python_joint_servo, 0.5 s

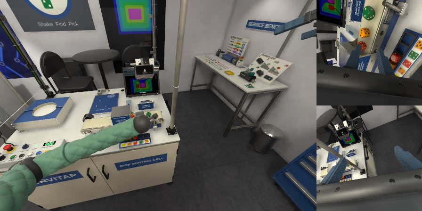R joints 4 74 51 134 -99 90 38, 507 -540 1544, 87 5 -49, -2 -99 -14, 110. L joints 51 28 -73 120 8 -94 -13, 720 -18 1045, 78 2 -63, -63 -3 -78, 37. Torso joints 831. Base. Camera 145 -22 1603, 77 -15 -62, -19 -98 0
right.servo_j([0.064, 1.287, 0.895, 2.343, -1.722, 1.568, 0.669])
right.gripper.move(0.110)
left.servo_j([0.896, 0.487, -1.272, 2.101, 0.131, -1.649, -0.222])
left.gripper.move(0.037)
torso.move(0.831)
base.move(0.000, 0.000, 0.000)

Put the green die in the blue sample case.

right.servo_j([0.065, 1.287, 0.897, 2.345, -1.721, 1.569, 0.670])
left.servo_j([1.150, 0.430, -1.338, 1.925, 0.647, -1.655, -0.912])
